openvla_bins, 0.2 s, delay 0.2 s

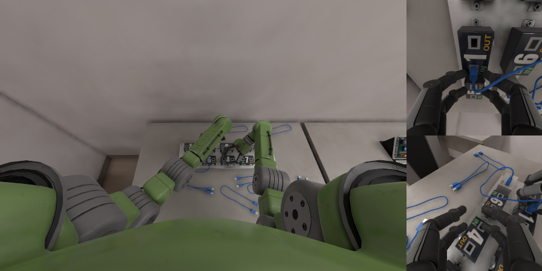R 136 137 778, -64 68 37, -57 -74 36, 27, tips 19 -21 147, 18 21 146, -18 21 146, -18 -21 147. L -5 58 850, -38 44 82, -1 88 -48, 29, tips 18 23 146, 18 -22 147, -18 -21 147, -18 21 147. Base. Head 0 60. Camera 840, 0 -49 -87

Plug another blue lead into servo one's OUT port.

128 128 128 128 128 128 53 128 128 128 128 128 128 128 128 128 128 128 128 129 122 111 128 128 128 134 128 137 128 128 119 128 128 119 128 128 137 128 128 128 128 128 128
